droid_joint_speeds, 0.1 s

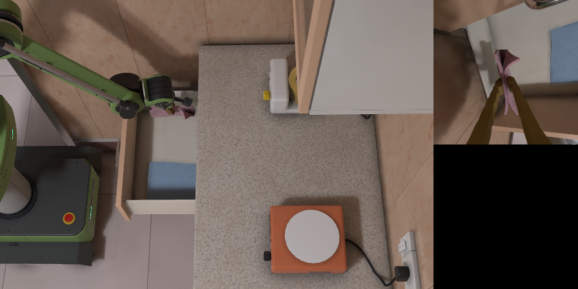R joints -9 37 149 15 87 8, 673 169 173, 0 26 -96, 0 -96 -26, 5. Torso joints 82. Camera 914 -723 1923, -4 40 -92, 100 1 -4

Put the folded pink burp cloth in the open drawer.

[0.00, 0.03, 0.02, 0.00, 0.00, 0.00, 1.00, 0.000]
